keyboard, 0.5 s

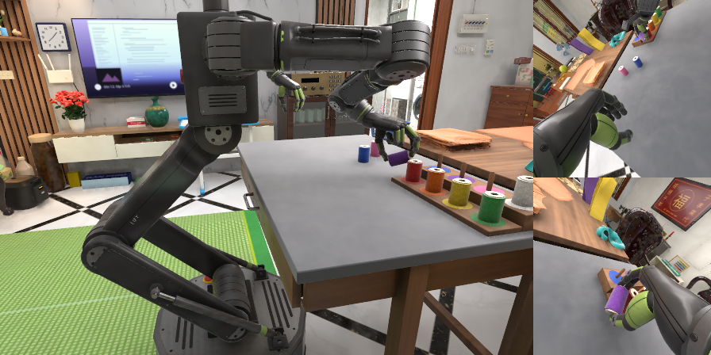R 362 231 822, 28 95 -15, 83 -32 -46, 52, tips 15 14 125, 24 80 126, 7 81 125, -10 42 58, -22 41 52. L 94 151 1249, 8 100 -4, -86 9 50, 30, tips 15 -25 124, 21 -69 126, 4 -69 125, -12 -69 122, -28 -72 109. Base. Camera 1041, -1 33 94, 100 2 0

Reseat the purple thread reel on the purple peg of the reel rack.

R> a42 f2 w29 i5 e4 j8 x15 L> x1
